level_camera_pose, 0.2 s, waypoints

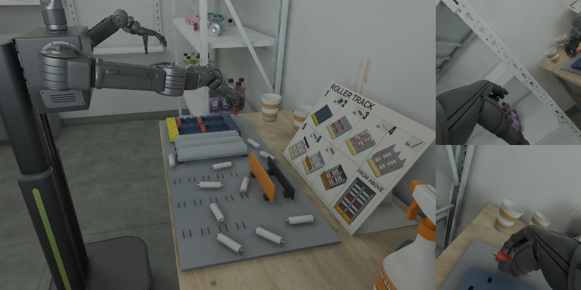R 75 468 1245, 11 98 19, 99 -11 -1, 13, tips 13 25 105, 21 49 106, 6 51 105, -8 34 51, -18 33 46. L -301 261 1518, 30 95 9, -91 31 -27, 81, tips 13 10 103, 18 -89 104, 3 -90 105, -11 -90 102, -24 -88 86. Base. Camera 541, 0 46 89, 100 0 0
R519617561511598519599489499013t500500500i500500500m500500500r500500500l500500500 L425565630530595509409531473081t500500500i500500500m500500500r500500500l500500500 B500500500

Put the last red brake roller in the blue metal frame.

R502608551491597523599507508000t502515495i498493498m499494497r500500498l500500499 B501499499
